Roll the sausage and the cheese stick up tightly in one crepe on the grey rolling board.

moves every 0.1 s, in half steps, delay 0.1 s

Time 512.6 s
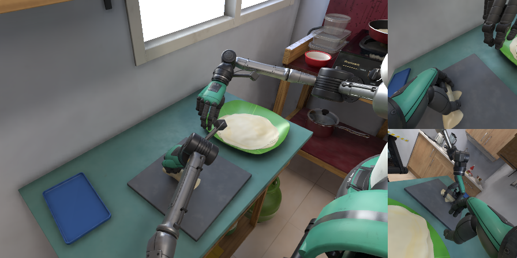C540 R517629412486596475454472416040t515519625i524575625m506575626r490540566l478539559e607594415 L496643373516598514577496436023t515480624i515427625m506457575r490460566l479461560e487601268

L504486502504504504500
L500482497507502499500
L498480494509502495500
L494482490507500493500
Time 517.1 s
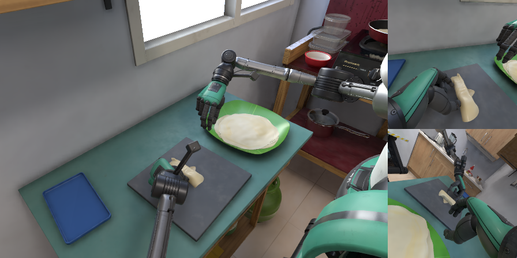C540 R517629412486596475454472416040t515519625i524575625m506575626r490540566l478539559e607594415 L492641367539581544575500434023t515480624i515427625m506457575r490460566l479461560e489598244

L508494509497500503500
L507492507496500504500
L505494506496500504500
L507494505496500504500
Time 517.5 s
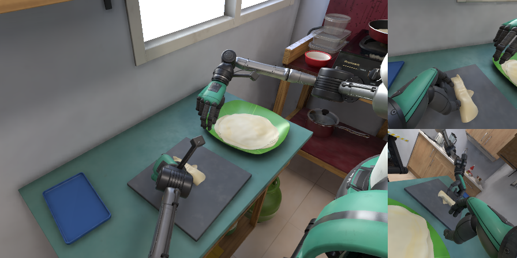C540 R517629412486596475454472416040t515519625i524575625m506575626r490540566l478539559e607594415 L493640369537583542575500434023t515480624i515427625m506457575r490460566l479461560e489599247

L508494506496500504500
L507494507496500504500
L504494504496500504500
L503496503496500504500
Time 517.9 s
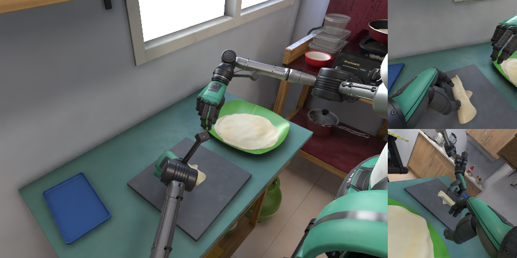C540 R517629412486596475454472416040t515519625i524575625m506575626r490540566l478539559e607594415 L494639370535585540576500434023t515480624i515427625m506457575r490460566l479461560e489600250

L504496504496500504500
L504496504
L503496503497500503500e495494507
hold
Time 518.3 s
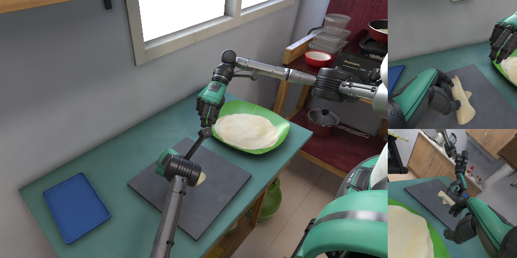C540 R517629412486596475454472416040t515519625i524575625m506575626r490540566l478539559e607594415 L495639371533587537576500434023t515480624i515427625m506457575r490460566l479461560e488600252

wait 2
Rt500499500i500502501m500499499
Rt500492501i498509502m499490495
Rt500481501i496518501m499478480
Rt500476499i493525498m500472462
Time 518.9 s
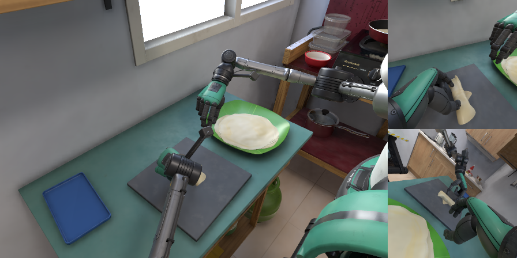C540 R517629412486596475454472416041t515519625i524577626m506574625r490540566l478539559e607594415 L495638371532587537576500435023t515480624i515427625m506457575r490460566l479461560e488599252

Rt500477497i494519497m501482458
Ri496511497m501494474
Rm500499490
Rm500500497
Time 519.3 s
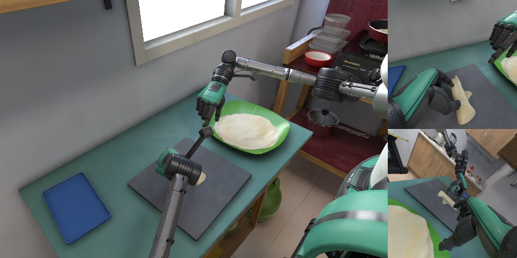C540 R517629412486596475454472416069t515490623i516604624m506544578r490540566l478539559e607594415 L495638371532587537576500435023t515480624i515427625m506457575r490460566l479461560e488599252

hold
hold
R500500497499504499500t500504501i499497501
R499500493499508496500t500503501 L500500497t500499500
R498498491498512494500i500498501 L499500496501502499500
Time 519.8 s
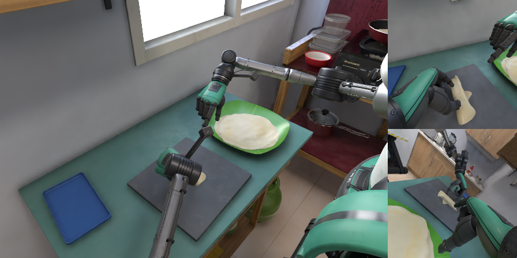C540 R517629412487596475453472416071t515489623i515605624m506544575r490540566l478539559e607594415 L495638371532587537576500435023t515480624i515427625m506457575r490460566l479461560e488599252

R499498490496516493500t500502501i500498501 L498500494502502496500t500498500i500501500
R498500489495520491500 L495498494t500499500
R498502489494522490500t500504501i500496501 L495496494503502497500
R497500487494522490500t500505501i500496501m500499499r500500499 L496498493503502497500
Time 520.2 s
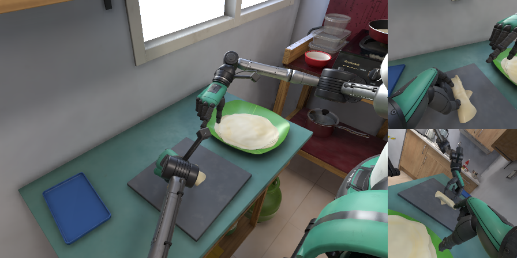C540 R516629409489596474442472423066t515491624i515602625m506544575r490540566l478539559e610595415 L494639370534586537575499434021t515478624i515427625m506457575r490460566l479461560e488599251

R498500486494522490500t500501500i500499500r500501500 L496500493502500496500t500499500i500501500
R497500484494522490500i499500500 L496500496502502496500t500499500
R495500486494522490500t500503501i500496501m500500499r500500499l501500499 L496500496
R494500487495522488500t500501500i500498500m500500501r500499500l501500501 L493500495502502496500
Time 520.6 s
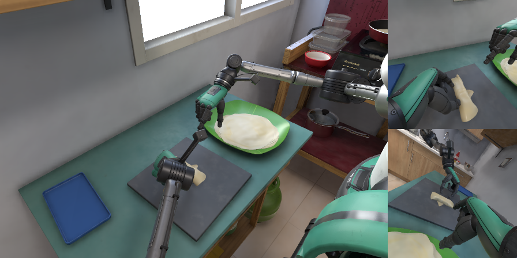C540 R515629406492595471428474435062t515494625i515599626m506543574r490541566l478539559e614596416 L493638369537585538574498433020t515478624i516428626m506457575r490460566l479461560e488598249

R495500486495522488500t500503499i501498499 L495500494
R495500486494522490500t500501499i500499499 L495500494503500497500i499501500
R497500487494522490500t500502499i500497499e515494505 L497500497503500497500
R497502487495522491500t500505500i500495500r500501500 L497502497503500497500t500495499i500505499m500500499r500500499l500500499
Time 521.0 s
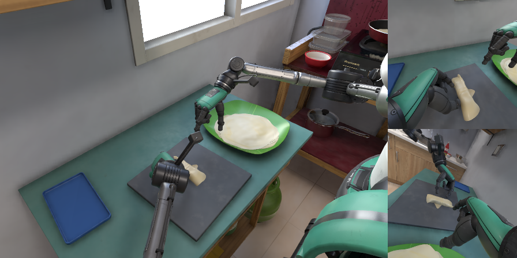C540 R514629404495595468418478447057t515498625i515595626m506543575r490540566l479539560e616596416 L492638368539584539573497432020t515477625i516428626m506457575r490460566l479461560e488597247

R495500486495522491500t500505500i500495500 L496502496503500497500t500499500i500502500l501500500
R495500486494522490500t500506500i500495500 L498502494503500497500
R495500486494522490500t500505500i500495500 L498504494503500497500t500501500m500499501
R495500483494522490500t500505500i500496500 L497506497503500497500
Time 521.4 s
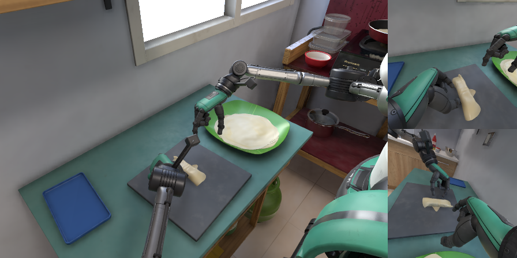C540 R513630400497593464408483465048t515503624i515589625m506543575r490540566l479540560e619595417 L491639367541582541573497432017t515476624i515430625m506457573r490460566l479461559e488597245

R494500484495522488500t500504500i500496500m500500499r500500499l500500499 L497506497503500497500t500499500i500502500
R492502485495522488500t500506500i500493500m500500497r500500497l500500497 L497506497503500497500t500500501i500501500
R492504485494522490500t500504500i500496500m500501500r500499500l500499500 L497506497503500497500t500500501
R492504485494522490500t500504500i500498500m500500501r500500501 L499508499503500497500t500501500
